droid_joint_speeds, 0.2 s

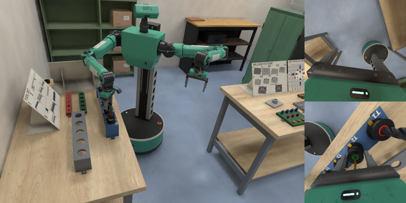R joints 82 3 -80 60 -101 94 142, 696 40 154, -1 0 -100, 100 5 -1, 57. L joints 8 99 4 108 102 -98 19, 437 549 306, 0 0 -100, 0 -100 0, 110. Torso joints 631. Base. Camera 1658 649 960, -79 -25 -56, -36 93 9

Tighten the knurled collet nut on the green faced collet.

[0.04, 0.03, -0.09, 0.03, 0.09, -0.08, -2.02, 0.48, 0.00, 0.00, 0.00, 0.00, 0.00, 0.00, 0.00, 0.00, 0.000, 0.000, 0.000, 0.00]
